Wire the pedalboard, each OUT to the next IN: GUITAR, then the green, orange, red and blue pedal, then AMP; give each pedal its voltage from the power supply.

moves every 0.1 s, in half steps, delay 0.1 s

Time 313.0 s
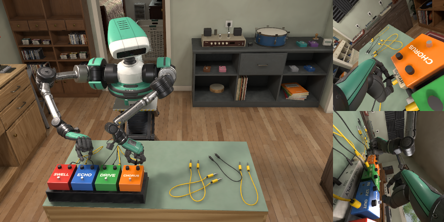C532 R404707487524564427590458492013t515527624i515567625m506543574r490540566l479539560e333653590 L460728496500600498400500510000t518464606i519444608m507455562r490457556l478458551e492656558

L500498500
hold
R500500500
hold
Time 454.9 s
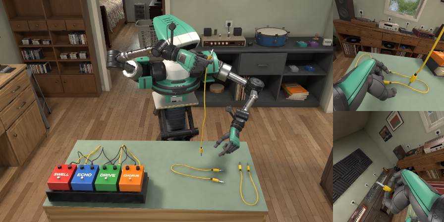C532 R545602509595526518518500402003t519533607i520556608m506545562r490543556l478542551e435625575 L561722513427567486482500598031t515485624i515421625m507456574r490460566l479461560e630691620

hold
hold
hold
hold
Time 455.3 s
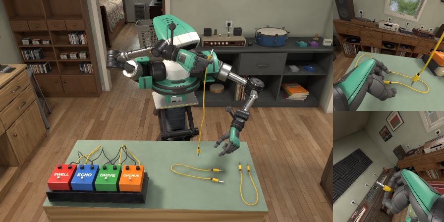C532 R545602509595526518518500402003t519533607i520556608m506545562r490543556l478542551e435625575 L561722513427567486482500598031t515485624i515421625m507456574r490460566l479461560e630691620

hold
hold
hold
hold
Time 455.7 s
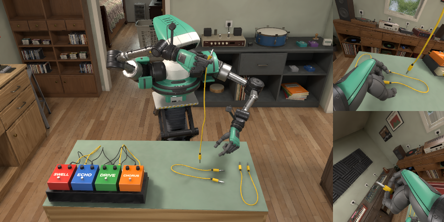C532 R545602509595526518518500402003t519533607i520556608m506545562r490543556l478542551e435625575 L561722513427567486482500598031t515485624i515421625m507456574r490460566l479461560e630691620

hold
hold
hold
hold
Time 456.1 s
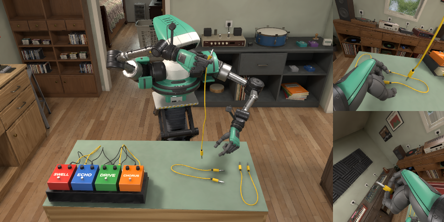C532 R545602509595526518518500402003t519533607i520556608m506545562r490543556l478542551e435625575 L561722513427567486482500598031t515485624i515421625m507456574r490460566l479461560e630691620

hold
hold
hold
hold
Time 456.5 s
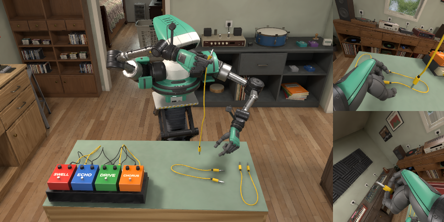C532 R545602509595526518518500402003t519533607i520556608m506545562r490543556l478542551e435625575 L561722513427567486482500598031t515485624i515421625m507456574r490460566l479461560e630691620

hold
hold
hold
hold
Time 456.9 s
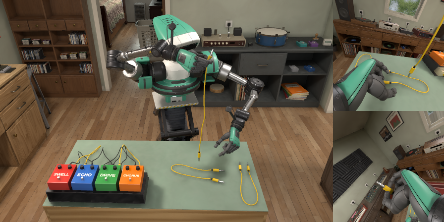C532 R545602509595526518518500402003t519533607i520556608m506545562r490543556l478542551e435625575 L561722513427567486482500598031t515485624i515421625m507456574r490460566l479461560e630691620

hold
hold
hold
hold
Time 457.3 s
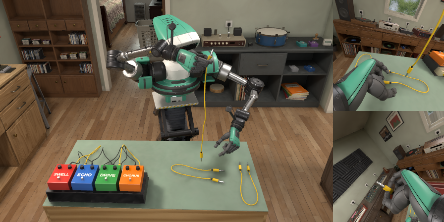C532 R545602509595526518518500402003t519533607i520556608m506545562r490543556l478542551e435625575 L561722513427567486482500598031t515485624i515421625m507456574r490460566l479461560e630691620

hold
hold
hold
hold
